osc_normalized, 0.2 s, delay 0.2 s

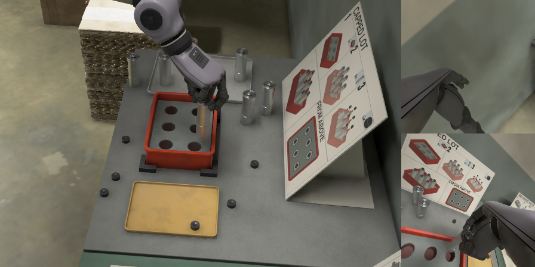R 465 -468 987, 0 0 -100, 99 -17 0, 25, tips 14 26 124, 22 65 126, 5 66 125, -12 41 56, -27 38 52. L 592 425 1035, 0 0 -100, -100 0 0, 96, tips 15 12 123, 26 -105 124, 5 -106 125, -16 -106 122, -40 -102 103. Base. Camera 647 -1364 1751, -15 71 -69, 97 24 4

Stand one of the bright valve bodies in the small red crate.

[-0.008, -0.006, -0.053, 0.000, 0.000, 0.000, 0.79, 0.000, 0.000, 0.000, 0.000, 0.000, 0.000, 0.000, 0.000, 0.000, 0.000, 0.000, 0.000, 0.000, 0.000, 0.000, 0.000, 0.000, 0.000, 0.000, 0.000, 0.000, -1.00, 0.000, 0.000, 0.000, 0.000, 0.000, 0.000, 0.000, 0.000, 0.000, 0.000, 0.000, 0.000, 0.000, 0.000, 0.000, 0.000, 0.000, 0.000]
